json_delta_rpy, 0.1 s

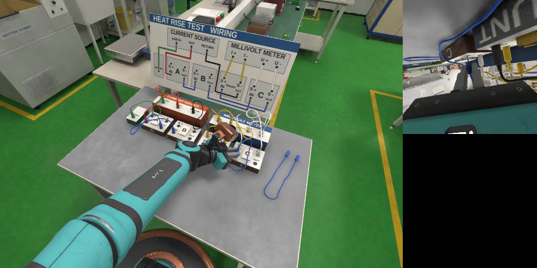R 520 -215 868, 54 -72 -43, 80 61 0, 12. Camera 67 -167 1484, 64 13 -76, 21 -98 2

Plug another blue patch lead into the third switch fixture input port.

{"arm": {"position": {"x": 0.9, "y": -0.5, "z": -1.0}, "grip": 0.00}}
